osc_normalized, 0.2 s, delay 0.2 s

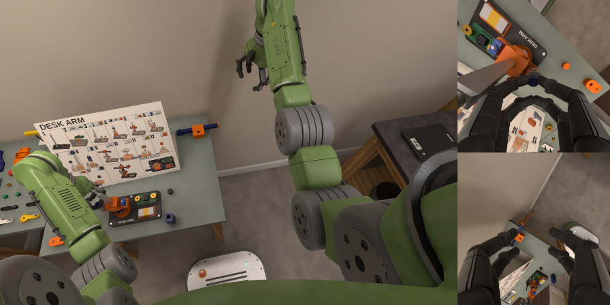R 655 -200 335, 14 9 -99, -84 -52 -16, 49, tips 19 -33 146, 18 32 147, -18 33 147, -18 -34 147. L 411 397 116, -1 -1 -100, -62 78 0, 9, tips 18 12 145, 18 -14 145, -18 -4 143, -18 5 143. Base. Camera 100 -11 861, 48 -9 -87, -19 -98 0

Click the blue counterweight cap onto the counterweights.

[-0.070, 0.078, -0.052, -0.006, 0.010, 0.028, 0.21, 0.000, 0.000, 0.000, 0.000, 0.000, 0.000, 0.000, 0.000, 0.000, 0.000, 0.000, 0.000, 0.001, -0.003, 0.014, 0.000, 0.000, 0.000, 1.00, 0.000, 0.111, 0.078, 0.000, -0.148, 0.122, 0.000, -0.112, 0.097, 0.000, 0.115, 0.097, 0.000, 0.000, 0.000]
